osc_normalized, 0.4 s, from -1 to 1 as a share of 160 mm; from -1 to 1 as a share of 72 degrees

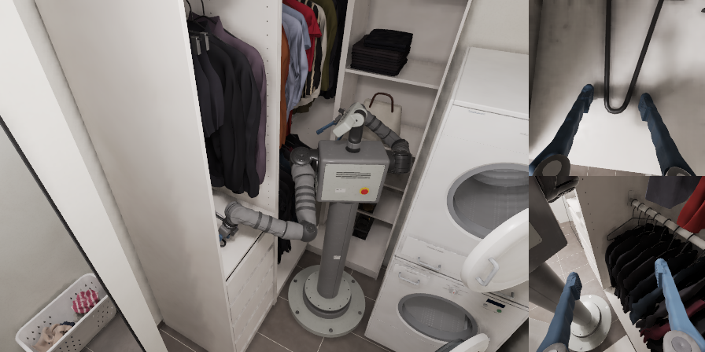R 354 79 1142, -47 73 -50, 79 60 13, 124. L -273 624 954, 13 36 -92, 87 -48 -7, 77. Camera -1323 350 2230, 77 4 -63, 4 -100 -1

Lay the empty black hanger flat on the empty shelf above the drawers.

[0.000, 0.000, 0.000, 0.000, 0.000, 0.000, -1.00, 0.000, 0.000, 0.000, 0.000, 0.000, 0.000, -0.37]
